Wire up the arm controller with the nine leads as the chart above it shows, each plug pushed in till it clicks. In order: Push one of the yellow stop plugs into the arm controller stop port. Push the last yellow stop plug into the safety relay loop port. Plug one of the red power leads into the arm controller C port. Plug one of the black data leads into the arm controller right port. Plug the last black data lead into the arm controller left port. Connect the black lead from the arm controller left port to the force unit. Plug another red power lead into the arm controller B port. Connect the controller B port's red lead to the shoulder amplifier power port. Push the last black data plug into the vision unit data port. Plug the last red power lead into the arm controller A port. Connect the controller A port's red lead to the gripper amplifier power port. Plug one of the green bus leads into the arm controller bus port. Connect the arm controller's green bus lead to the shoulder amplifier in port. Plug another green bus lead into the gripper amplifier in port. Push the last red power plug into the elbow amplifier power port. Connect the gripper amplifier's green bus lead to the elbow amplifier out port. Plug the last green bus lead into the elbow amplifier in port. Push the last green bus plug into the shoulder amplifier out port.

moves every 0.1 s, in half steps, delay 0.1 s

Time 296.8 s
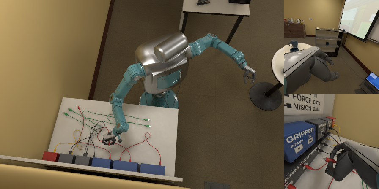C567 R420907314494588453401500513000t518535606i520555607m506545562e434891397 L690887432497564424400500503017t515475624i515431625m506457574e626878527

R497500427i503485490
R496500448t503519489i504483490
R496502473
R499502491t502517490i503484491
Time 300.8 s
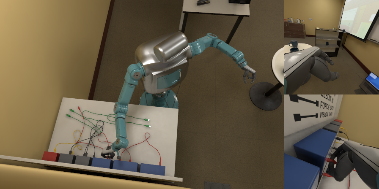C567 R419906294491588454402500519000t516536606i519556607m506545562e443884382 L690886432497564423400500504017t515475624i515431625m506457574e626878527

R499502502
R501502504
hold
R501500503t503517490i504484490
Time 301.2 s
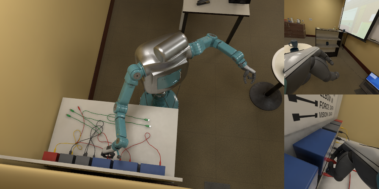C567 R419906295491588454402500518000t517536606i519556607m506545562e442884382 L690886432497564424400500503017t515475624i515431625m506457574e626878527

Rt502515491i503485491
Rt502516490
Rt502513493i503488493
R500500500t501505498i501495498
Rt500499500i500501500
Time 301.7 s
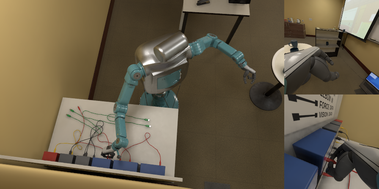C567 R419906295491588454402500518001t517535606i519556608m506545562e442884382 L690887432497564424400500504017t515475624i515431625m506457574e626878527

Rt500499500
Rt500498500i500502499
Rt500498500
Rt500494500i499507499m500499502
Rt500492500i499510500m500499505
Rt500494500i499508500m500500506
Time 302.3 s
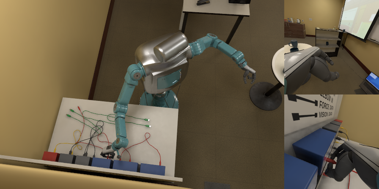C567 R419906295491588454402500518010t517529606i518563607m506544564e442884382 L690887432497564424400500504017t515475624i515431625m506457574e626878527

Rt500499500m500500506
Rm500500506
Rm500499505
Ri500499500m500499504
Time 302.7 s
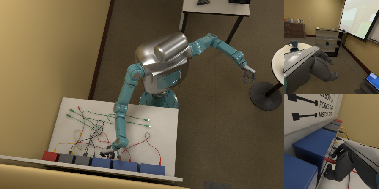C567 R419906295491588454402500518013t517527606i517567607m506544572e442884382 L690887432497564424400500504017t515475624i515431625m506457574e626878527

R499500497
R499498502
R503490524
R507482549498498499500e471516537
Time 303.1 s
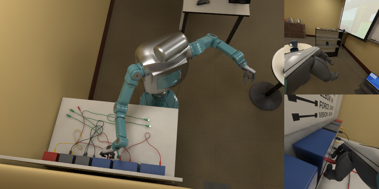C567 R419905297491588454402500518012t517527606i518566607m506543574e441885384 L690887432497564424400500504017t515475624i515431625m506457574e626878527

R509476560494482500500
R516476560489466501500
R526486549485456499500
R539498536484450499500
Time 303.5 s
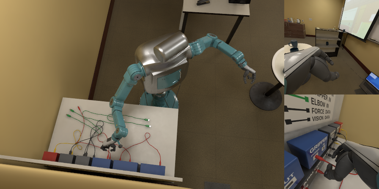C567 R423900308501584446400500497012t517527606i518566607m506543574e431891399 L690886432497564423400500504017t515475624i515431625m506457574e626878527

R544510519484448497500
R545520504484448497500
R544526496485448495500e478506558
R542526493485448493500e477500551
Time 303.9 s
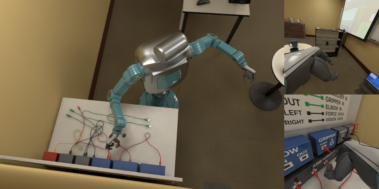C567 R434904310525578442408500460012t517527606i518566607m506543574e427894414 L690887432497564424400500504017t515475624i515431625m506457574e626878527

R540526488484448490500e478492541
R540530486485448489500e475484530
R541530484487448487500
R542532482490450486500
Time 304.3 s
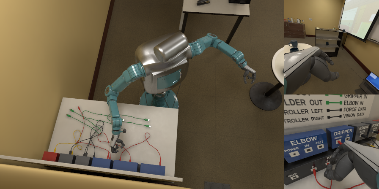C567 R444909308552569450430500428012t517527606i518566607m506543574e421891420 L690887432497564424400500504017t515475624i515431625m506457574e626878527

R538530481490454486500
R535528484491458489500
R528522486492468491500
R519516487496478492500
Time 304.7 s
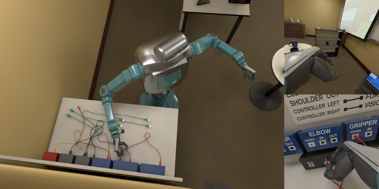C567 R452915305571561464455500411012t517527606i518566607m506543574e414881415 L690886432497564424400500504017t515475624i515431625m506457574e626878527

R509508492499488496500
hold
hold
hold
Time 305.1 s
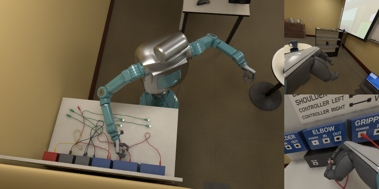C567 R454916304574560468460500408012t517527606i518566607m506543574e413878412 L690887432497564424400500504017t515475624i515431625m506457574e626878527

R500502500
hold
R500502500
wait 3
Rt500499501i499501502
Rt501493509i498509511
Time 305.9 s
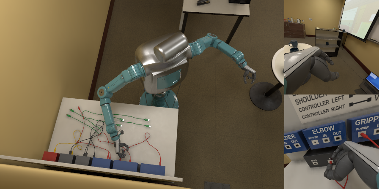C567 R454916304573560468460500408012t517527606i517567608m506543574e413878412 L690887432497564424400500504017t515475624i515431625m506457574e626878527

Rt501481517i497524518
Rt500469516i498532514
Rt498469509i500526506
Rt499478501
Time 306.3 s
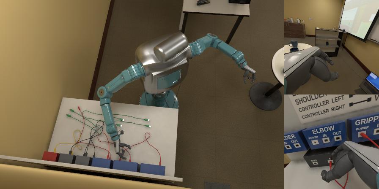C567 R454916304573560468460500408057t517499625i514599625m506543574e413878412 L690887432497564424400500504017t515475624i515431625m506457574e626878527

Rt498489498i501507498
hold
hold
hold
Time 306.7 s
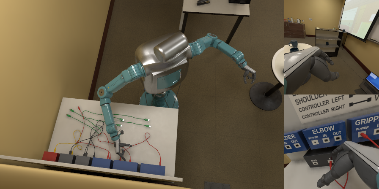C567 R454916304573560468460500408069t515488623i515602625m506543574e413878412 L690887432497564424400500504017t515475624i515431625m506457574e626878527

Ri500504499
hold
hold
R504500525499498502500t500508502i500497501
R512498553499496502500t500513502i500491502
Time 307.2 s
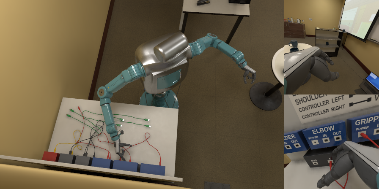C567 R454916305573560468460500408071t515488623i515605624m506543574e412878414 L690887432497564424400500503017t515475624i515431625m506457574e626878527

R520498580501494503500t500516501i500489501
R525496597503492505500t500512500i500488500
R527494608503492505500t500510500i500490500
R528494613503490505500t500511500i500488500
